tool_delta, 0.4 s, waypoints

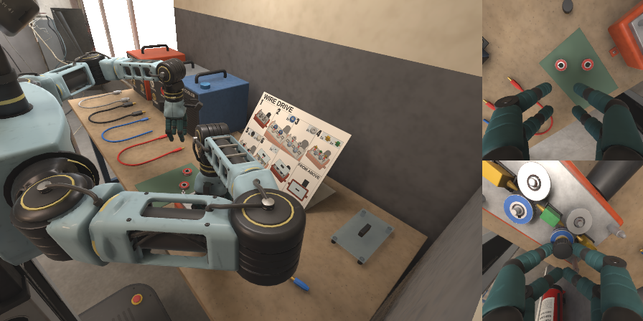R -49 513 458, 0 99 -14, 98 -2 -18, 20, tips 19 -18 132, 19 18 131, -19 6 127, -19 -6 127. L -197 454 767, 0 100 0, 1 0 -100, 28, tips 19 22 131, 19 -22 131, -19 -21 131, -19 22 131. Base. Camera 1456, 3 58 81, 100 -6 0

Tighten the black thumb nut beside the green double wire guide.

R501494499506499544485t500514495i500482494m500495497r500506497 L500500500500500500501t500500500i500499500m500500499r500499500 B500500500
